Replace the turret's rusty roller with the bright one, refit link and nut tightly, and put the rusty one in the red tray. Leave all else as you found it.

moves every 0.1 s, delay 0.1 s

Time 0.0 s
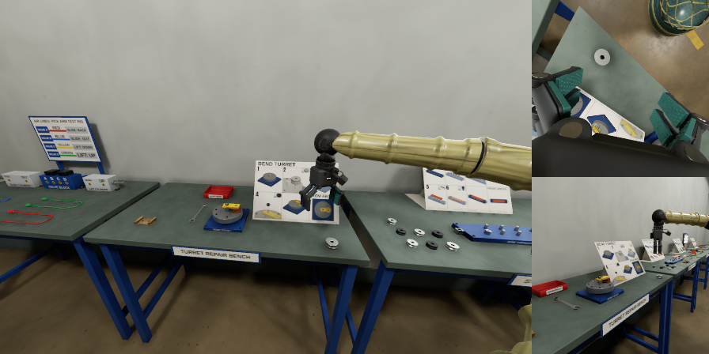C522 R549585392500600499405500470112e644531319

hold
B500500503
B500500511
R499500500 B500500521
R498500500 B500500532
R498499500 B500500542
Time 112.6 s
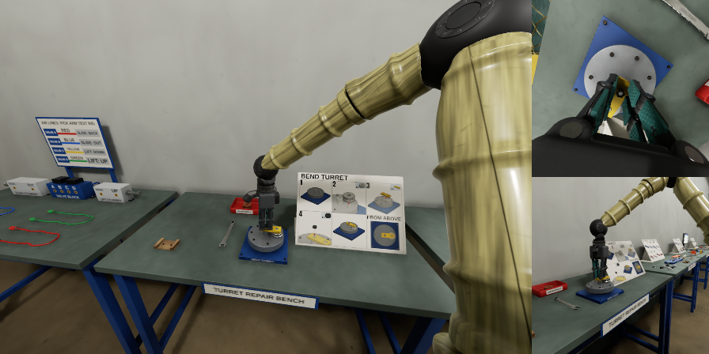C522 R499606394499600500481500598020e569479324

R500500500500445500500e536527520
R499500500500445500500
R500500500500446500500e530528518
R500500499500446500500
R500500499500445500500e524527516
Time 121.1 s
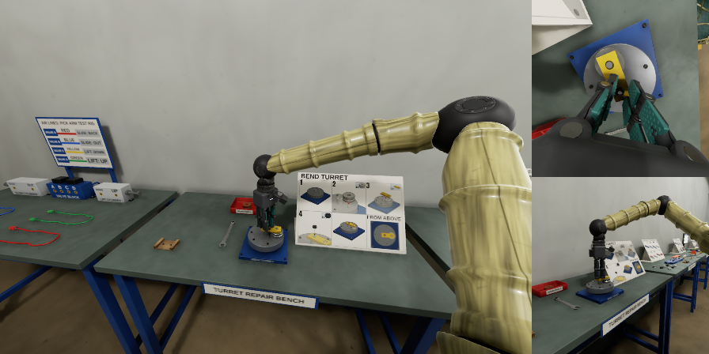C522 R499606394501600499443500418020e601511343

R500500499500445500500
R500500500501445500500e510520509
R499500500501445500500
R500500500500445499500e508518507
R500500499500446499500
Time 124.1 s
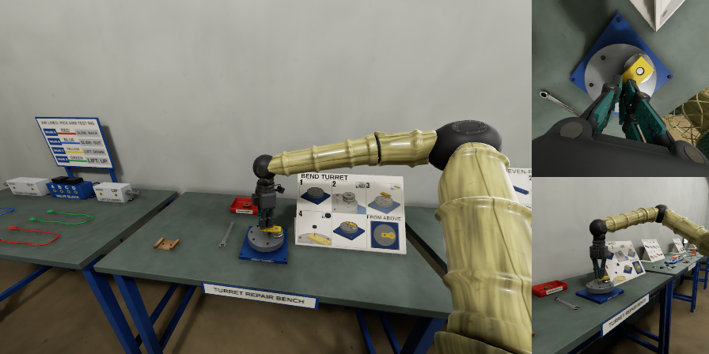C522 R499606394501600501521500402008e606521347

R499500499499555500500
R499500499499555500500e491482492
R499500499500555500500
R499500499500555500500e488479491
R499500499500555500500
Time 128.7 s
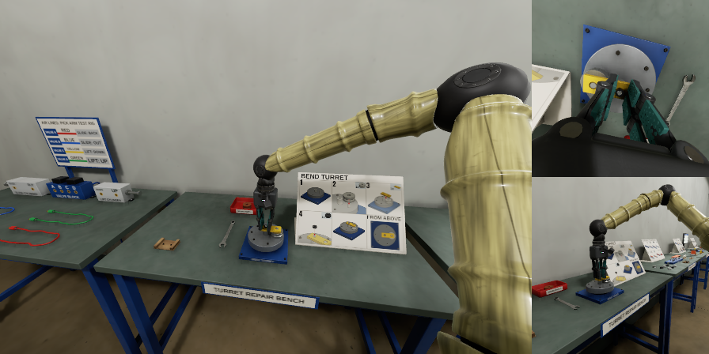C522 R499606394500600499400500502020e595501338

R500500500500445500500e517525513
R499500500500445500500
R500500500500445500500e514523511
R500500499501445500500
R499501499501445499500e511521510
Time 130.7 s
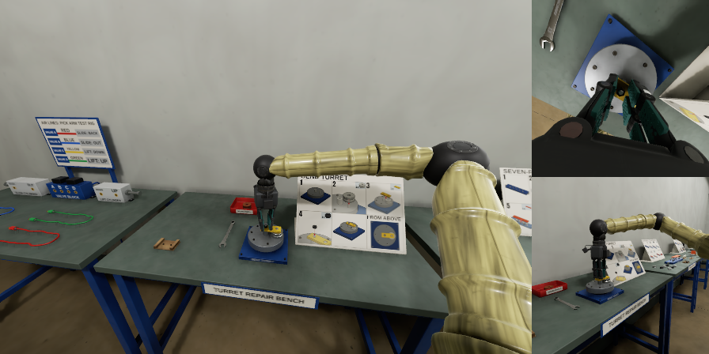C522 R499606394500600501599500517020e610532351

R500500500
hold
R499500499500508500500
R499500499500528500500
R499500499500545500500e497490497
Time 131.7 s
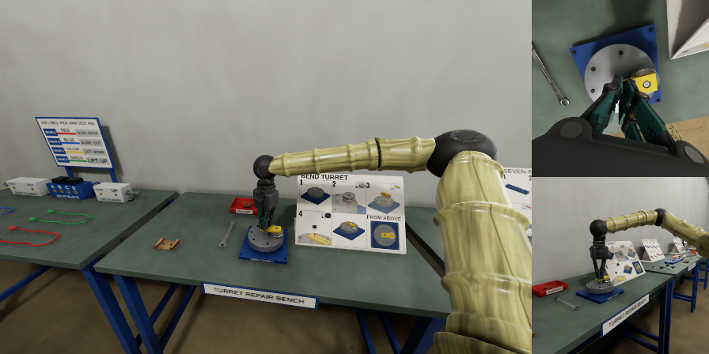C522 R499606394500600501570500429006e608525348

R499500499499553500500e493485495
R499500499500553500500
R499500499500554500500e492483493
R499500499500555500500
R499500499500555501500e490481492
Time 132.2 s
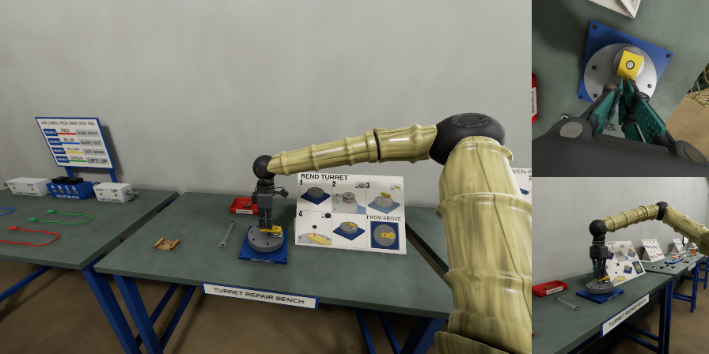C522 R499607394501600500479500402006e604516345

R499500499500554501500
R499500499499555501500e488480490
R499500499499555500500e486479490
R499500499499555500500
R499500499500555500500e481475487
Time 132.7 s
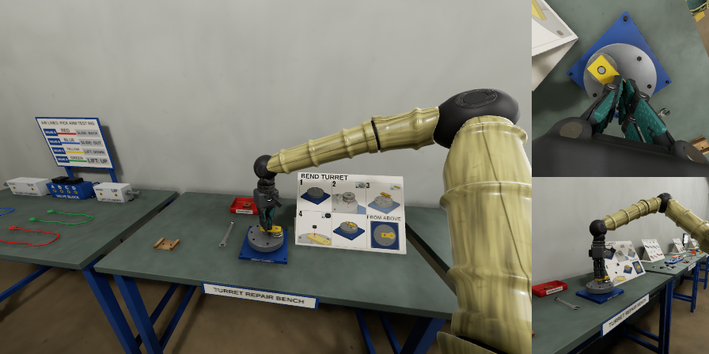C522 R499607394500600499403499478006e595502338

R499500499500555500500
R499500499499555500500e477475485
R499500499499555500500e474475485
R499500499499555500500e471474484
R499500499500555500500e467474482
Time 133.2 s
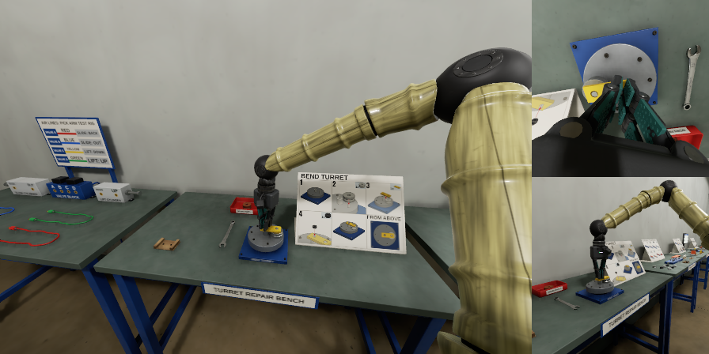C522 R500607394499600500423499564006e586491332

R499500499500555500500
R499500499499555500500e460475481
R499500499499555499500e459478482
R499500499499554499500
R499500499500547499500e460484482
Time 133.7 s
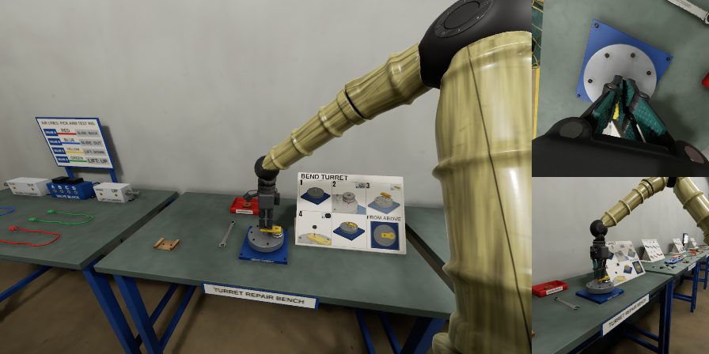C522 R500606394499600500526500597006e562476320

R499501499500539499500
R499501499500535500500
R499501499500524500500e467491487
hold
R499501499500501499500
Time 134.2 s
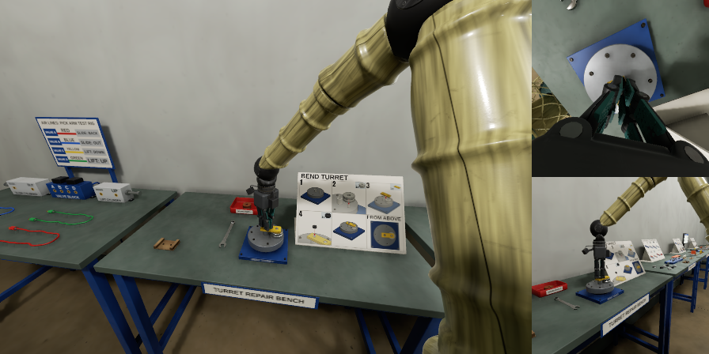C522 R500606394499600501576500565006e548472314

hold
R499501499500499500514
hold
hold
R500500500
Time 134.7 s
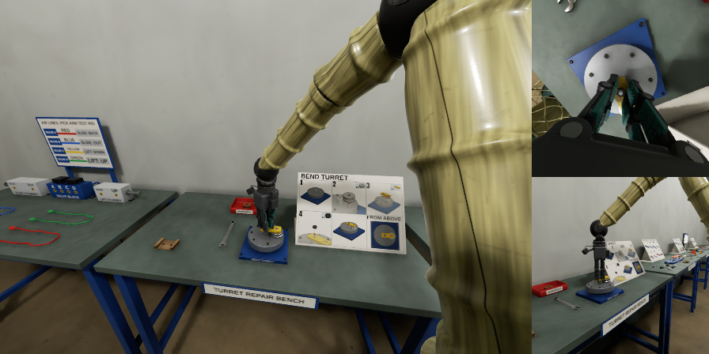C522 R500607394499600501577500564020e547471314

hold
R500500500500484499500
R499500500500461499500e533509514
R500500500500448500500
R501500501500445500500e548518521
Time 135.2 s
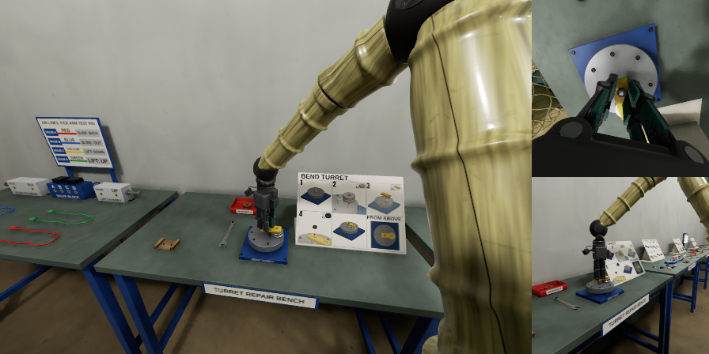C522 R500607394500600501548500587020e558475319

R500499500500444500500
R499500500500445500500e544523521
R499500500500445500500
R500500500500444500500e538526520
R500499499500444500500
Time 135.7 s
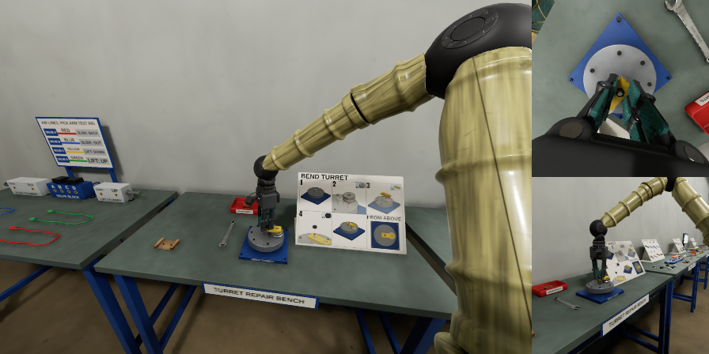C522 R499607394500600500449500586020e580487329

R500500499500445500500e532528518
R499500500500445500500
R499500500500445500500e525528517
R500500500500445500500
R500500499500445500500e520526514
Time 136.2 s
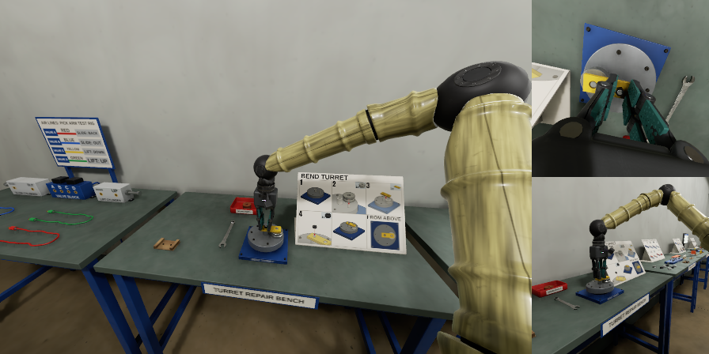C522 R499607394500600499401500510020e592498336

R500500499501445499500e517526513
R499500500501444499500
R499500500500444500500e513522510
R499500500500445500500
R500500499500446500500e511521509
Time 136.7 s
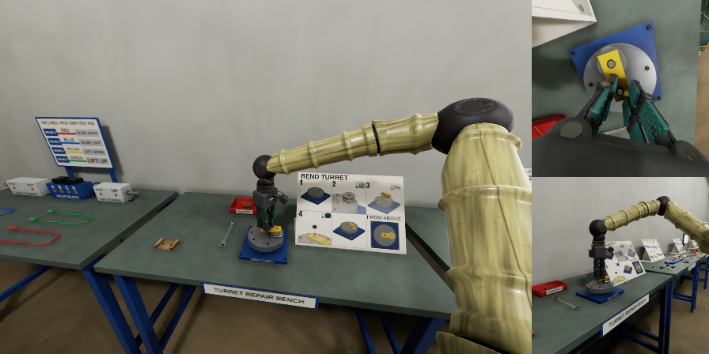C522 R499606394500600500441500419020e601511343

R500500499500447500500
R500500500500447500500e509519508
R500500500501447499500
R499500500501447500500e507517507
R499500499500447500500
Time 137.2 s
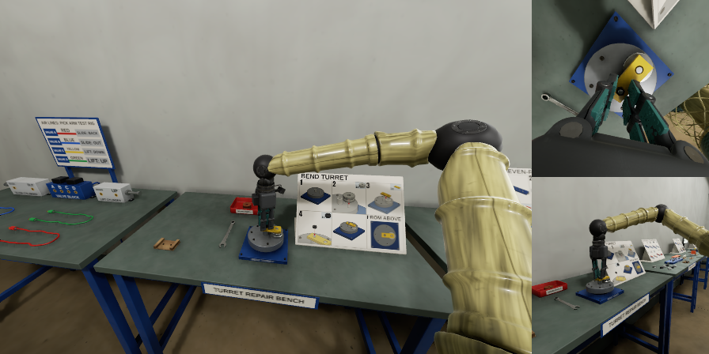C522 R499607394501600500536500407020e606521347

R500500500500447500500e506517506
R500500500501447499500
R499500500501447500500e505515505
R499499499500447500500
R500500499500447499500e505515505
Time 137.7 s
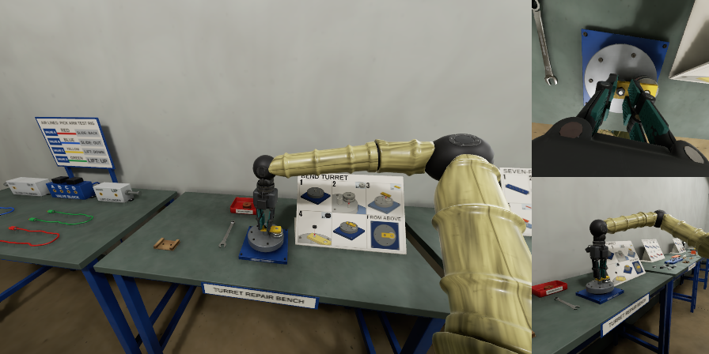C522 R499607394500600501599500489020e610531350

R499500500500447500500
R499500500500452500500
R500499500500471500500
hold
hold
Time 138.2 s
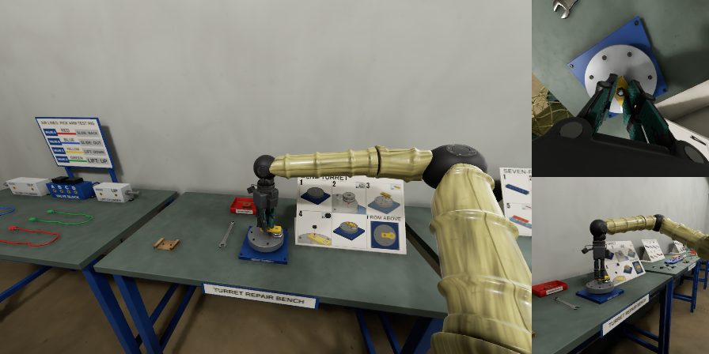C522 R499606394500600500581500559020e611535352

R500501500500500500480
Re501503501
hold
R499499499
hold
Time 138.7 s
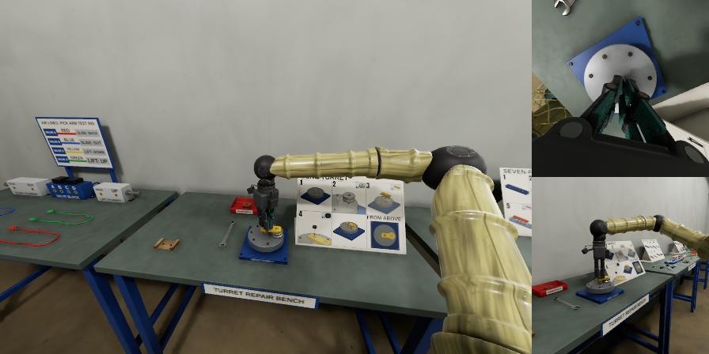C522 R499607394500600500580500560007e611535352

hold
R499499499500518500500
R499499499500535500500e498493498
R499499499500541500500
R499499499500542500500
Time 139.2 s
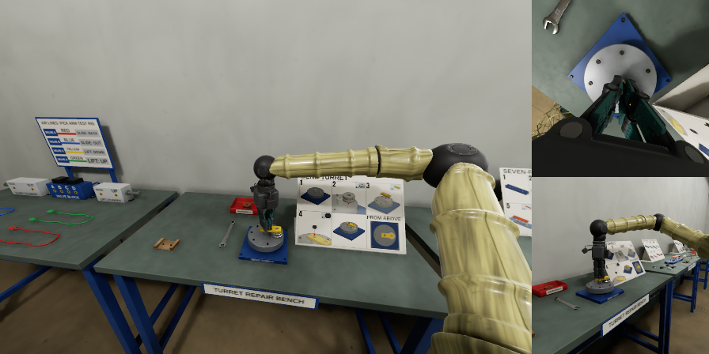C522 R499607394500600501597500524006e611533351

R499499499500542500500e497490497
R499499499500541500500
R499499499500541501500
R499499499500542500500e496490496
R499499499499542500500
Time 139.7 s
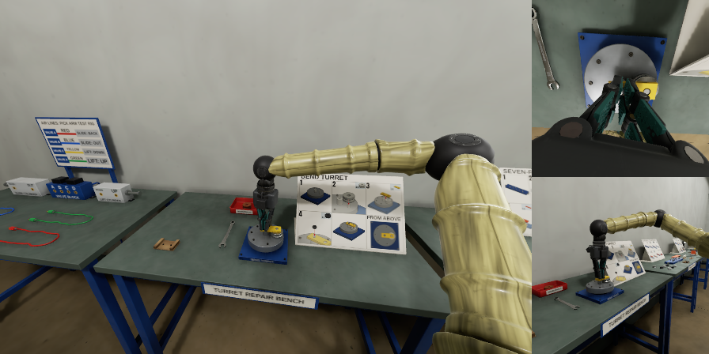C522 R499607394500600501589500455006e609528349

R499499499499542500500
R499499499500541500500e496488496
R499499499500541500500
R499499499500542500500
R499499499500542500500e495488495
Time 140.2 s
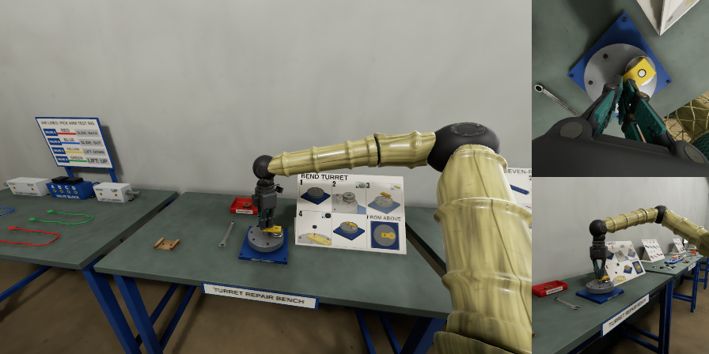C522 R499607394501600500524500403006e605520347

R499499499500541500500
R499499499500541501500
R499499499500542501500e494486494
R499499499499542500500
R499499499499543500500e491485494
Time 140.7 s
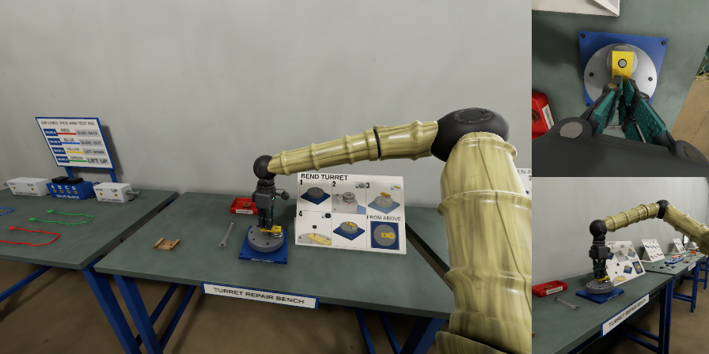C522 R499607394500600500457500410006e603515344

R499499499500543500500
R499499499500543500500e490484492
R499499499500543500500
R499499499500544500500e488482491
R499499499500545500500
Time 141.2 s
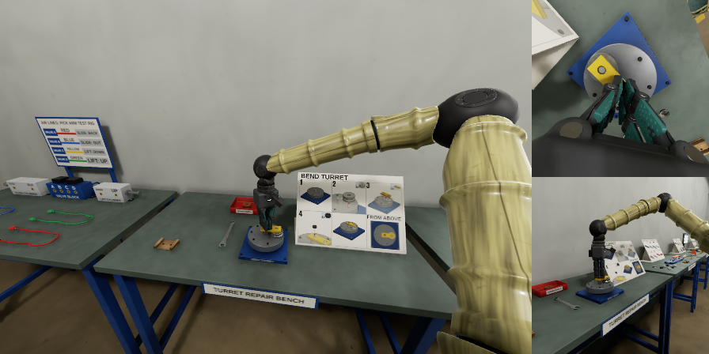C522 R499607394500600499407500464007e598506340

R499499499499545500500
R499499499500544501500e485481489
R499499499500535500500
R499499499499525500500
R499499499500520500500
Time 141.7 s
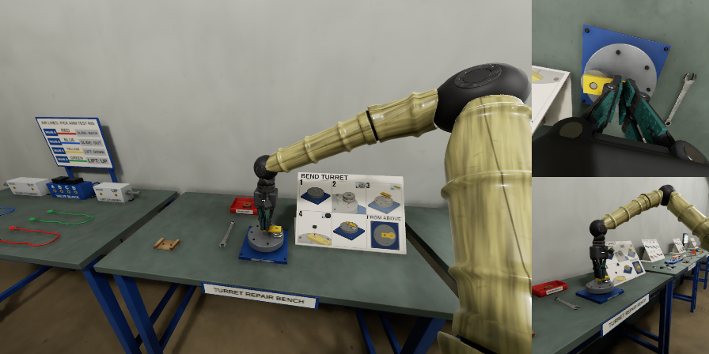C522 R500607394500600500404500527007e591497336

R499499499500520500500e493492496
R499499499499520500500
R499499499499520500500
R499499499500520500500
R499499499500520501500
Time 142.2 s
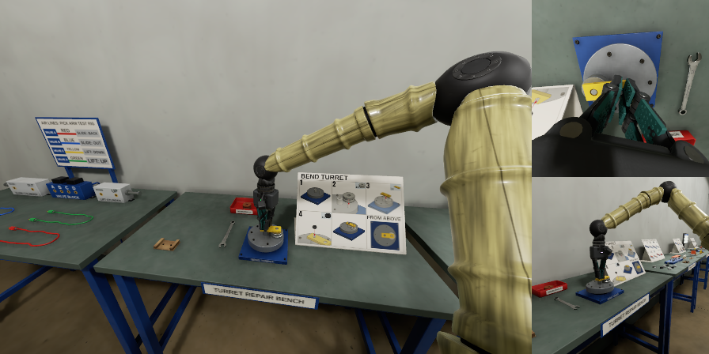C522 R500607394500600500414500551007e588494334

R499499499499520501500
R499499499500520501500
R499499499500520501500e492493495
R499499499499520500500
R499499499499521500500
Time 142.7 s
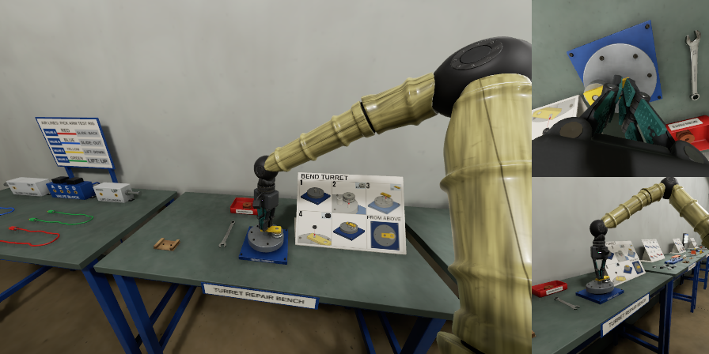C522 R500607394500600500431500572007e583489331

R499500499499521501500
R499500499499521501500e490492494
R499500499499521501500
R499500499499521501500e490493494
R499500499500521501500
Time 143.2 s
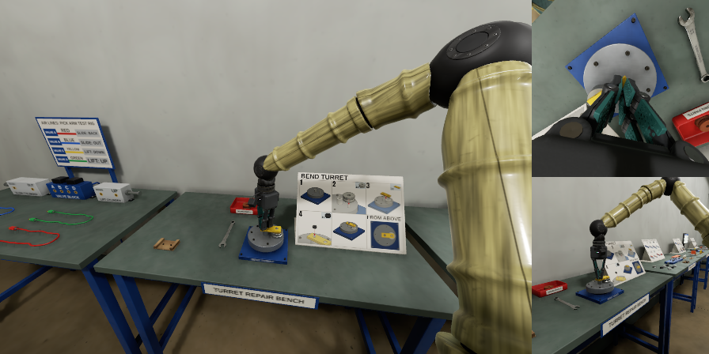C522 R500607394500600500449500586007e579486329

R499500499500522501500
R499500499499522501500e490492495
R500500500500500500500
hold
hold
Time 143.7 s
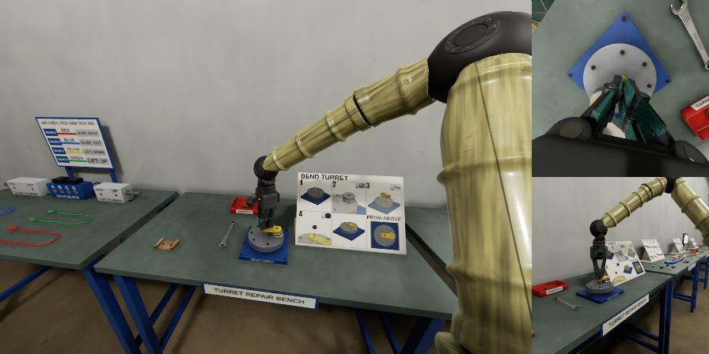C522 R500607394500600501458499591007e577484327

hold
hold
R499500500500502500500
R499500500500495500500
R500500500499486500500
R500500500499482500500e512511507
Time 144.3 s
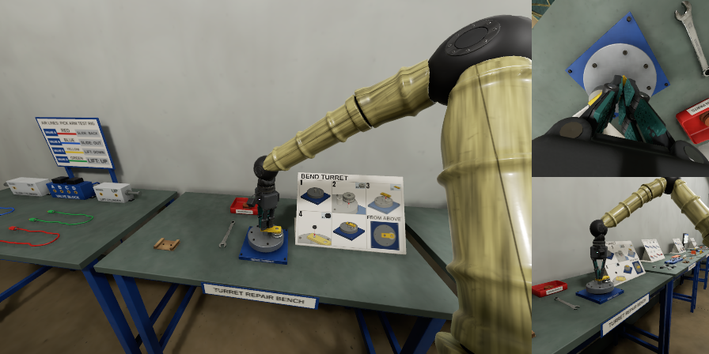C522 R500607394500600500448500585007e579486329

R500500500500481500523
R500500500500487500500
R500500499500495500500
hold
hold
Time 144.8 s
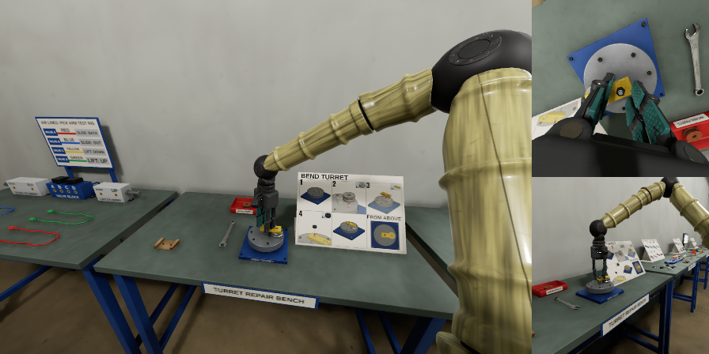C522 R500606394500600500433500574030e582488330

hold
hold
hold
R499494500
R499488500e504498497
R500477500e506496493
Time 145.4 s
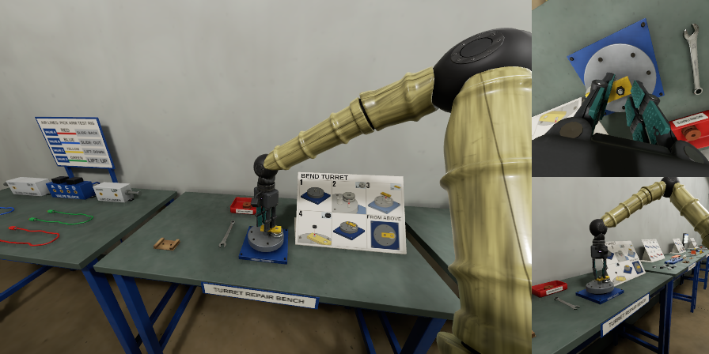C522 R500604394500600500433500574030e583488329

R500469499e507493489
R500462499e507491486
R499461500e506492486
R499470500e503494490
R500481500e501496494
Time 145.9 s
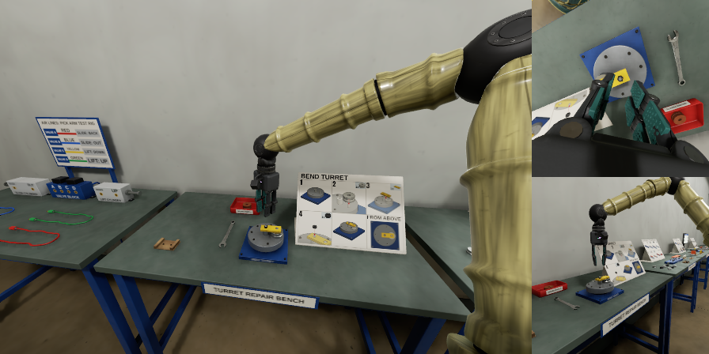C522 R500587394499600500433500574030e586484324

R500491500e500498497
hold
hold
hold
hold
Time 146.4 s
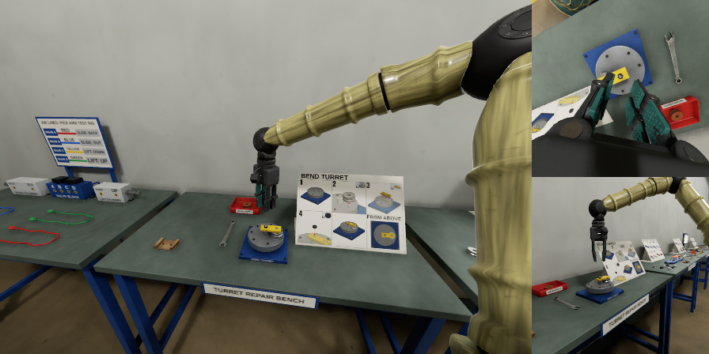C522 R500584394500600500433500574030e586483322

hold
hold
hold
hold
hold
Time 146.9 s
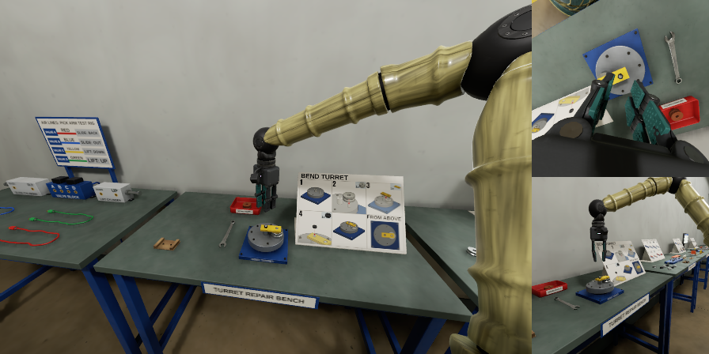C522 R500584394500600500433500574030e586483322

done
